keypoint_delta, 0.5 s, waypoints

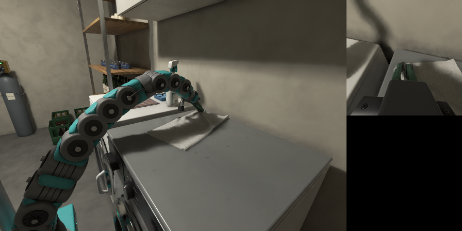R 158 290 841, 53 67 51, 68 2 -73, 14. Camera 1155, 1 37 93, 100 -2 0

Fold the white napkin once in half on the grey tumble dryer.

R496502506489500512511500488
